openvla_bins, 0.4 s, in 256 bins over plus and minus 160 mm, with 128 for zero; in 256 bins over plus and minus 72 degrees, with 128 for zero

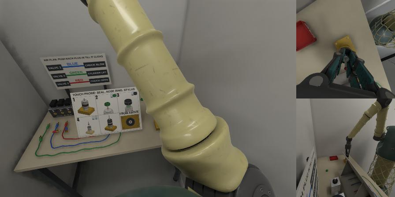R 99 82 822, 0 77 64, -54 54 -64, 15. Base. Head -40 40. Camera 738, 0 -77 -64

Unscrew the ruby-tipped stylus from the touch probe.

128 128 128 129 65 76 0 128 128 128 128 128
